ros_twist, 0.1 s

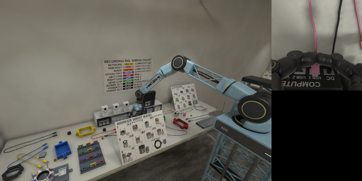R 314 -770 852, 4 -3 -100, 100 3 4, 0, tips 0 -12 158, 30 94 177, 0 7 161, -30 94 176. Base. Camera 896 220 1636, -44 -81 -39, -88 46 5

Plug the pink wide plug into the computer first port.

twist: {linear: {x: -0.002, y: -0.023, z: -0.071}, angular: {x: 0.00, y: 0.00, z: 0.00}}
gripper: {position: 0.000}
thumb: {thumb_x: 0.000, thumb_y: 0.009, thumb_z: 0.001}
index: {index_x: 0.000, index_y: 0.000, index_z: 0.000}
middle: {middle_x: 0.000, middle_y: 0.000, middle_z: 0.000}
ring: {ring_x: 0.000, ring_y: 0.000, ring_z: 0.000}
cmd_vel: {linear: {x: 0.000, y: 0.000}, angular: {z: 0.00}}
